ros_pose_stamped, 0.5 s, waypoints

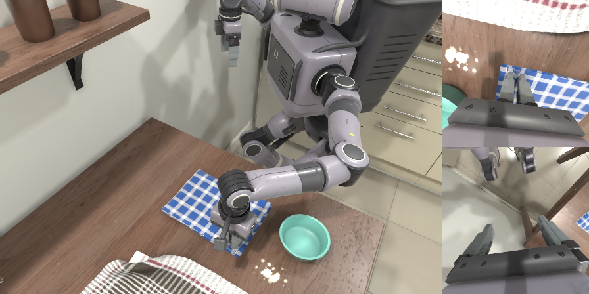R 340 18 978, 0 0 -100, 0 100 0, 94. L 460 564 776, -2 0 -100, 72 -70 -1, 12. Camera 588 935 1486, -17 -69 -70, -97 22 2
right_pose: {position: {x: 0.3404, y: 0.0177, z: 0.9780}, orientation: {x: 0.000, y: 1.000, z: 0.001, w: 0.000}}
right_gripper: {position: 0.0940}
left_pose: {position: {x: 0.4597, y: 0.5641, z: 0.7764}, orientation: {x: -0.921, y: -0.390, z: 0.007, w: 0.005}}
left_gripper: {position: 0.0122}

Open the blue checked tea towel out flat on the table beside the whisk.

right_pose: {position: {x: 0.3407, y: 0.0179, z: 0.9779}, orientation: {x: 0.000, y: 1.000, z: 0.001, w: 0.000}}
left_pose: {position: {x: 0.4593, y: 0.5645, z: 0.7736}, orientation: {x: -0.921, y: -0.390, z: 0.007, w: 0.007}}
left_gripper: {position: 0.0036}
